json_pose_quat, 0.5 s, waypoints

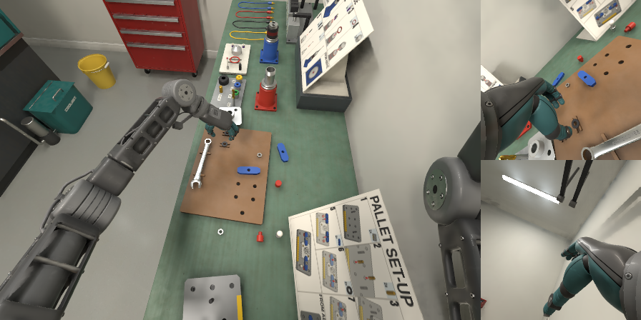R 605 -151 1692, 90 23 -37, 38 -1 92, 96, tips 15 -12 123, 21 106 124, 4 106 125, -13 107 122. L 661 121 1002, 16 1 -99, 0 100 1, 49, tips 15 -15 124, 23 -78 125, 7 -78 125, -10 -40 66. Base. Head 6 60. Camera 226 7 1597, 49 5 -87, 11 -99 0
{"right": {"position": [0.605, -0.151, 1.692], "rotation": [0.321, 0.541, 0.626, 0.461], "gripper": 0.096, "thumb": [0.015, -0.012, 0.123], "index": [0.021, 0.106, 0.124], "middle": [0.004, 0.106, 0.125], "ring": [-0.013, 0.107, 0.122]}, "left": {"position": [0.661, 0.121, 1.002], "rotation": [0.078, 0.001, 0.997, 0.005], "gripper": 0.049, "thumb": [0.015, -0.015, 0.124], "index": [0.023, -0.078, 0.125], "middle": [0.007, -0.078, 0.125], "ring": [-0.010, -0.040, 0.066]}, "base": [0.000, 0.000, 0.000], "head": [0.110, 1.050]}

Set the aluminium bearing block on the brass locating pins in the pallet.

{"right": {"position": [0.604, -0.151, 1.692]}, "base": [0.124, -0.001, 0.001]}
